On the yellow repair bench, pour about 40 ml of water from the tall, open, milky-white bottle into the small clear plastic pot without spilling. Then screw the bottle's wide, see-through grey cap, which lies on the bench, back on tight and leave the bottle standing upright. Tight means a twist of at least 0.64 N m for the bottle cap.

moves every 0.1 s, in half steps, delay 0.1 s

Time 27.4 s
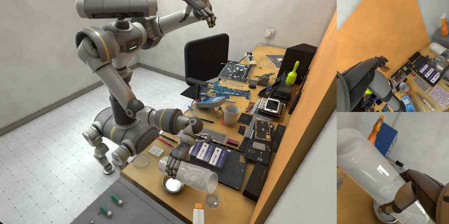C537 R505661368492588454438459433066t516501604i516581605m503577606r489578602l476579590e453636442 L522547462500600500419500559081t512531589i518390590m503389591r489389588l474395569e539546533

R498494504500500498500
R496492506498500494500
R494488505495498490500
R493482507493496485500
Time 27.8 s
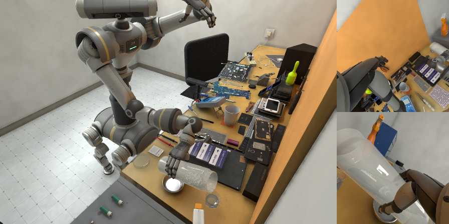C537 R505660369495588453437460433066t516501604i516581605m503577606r489578602l476579590e451638443 L522547462500600500419500559081t512531589i518390590m503389591r489389588l474395569e539546533

R491476513494496479500
R489472515492494475500
R487472517490492471500
R485474517490490469500e449530506
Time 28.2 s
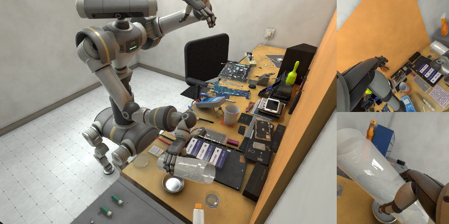C537 R503655371511585448434467433066t516501604i516581605m503577606r489578602l476579590e444645447 L522547462500600500419500559081t512531589i518390590m503389591r489389588l474395569e539546533

R485476517492488469500e440526493
R485480515494488469500e439520487
R487484517497486468500e437518487
R487488517499484468500e433516485
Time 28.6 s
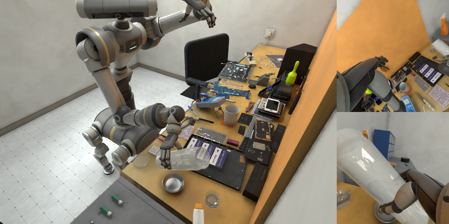C537 R501651375535576445433479428066t516501604i516581605m503577606r489578602l476579590e430650445 L522547462500600500419500559081t512531589i518390590m503389591r489389588l474395569e539546533

R487492517498480470500e431512484
R487492515498480472500e434512497
R487492517498480472500e443516515
R487494517498478472500e444516522
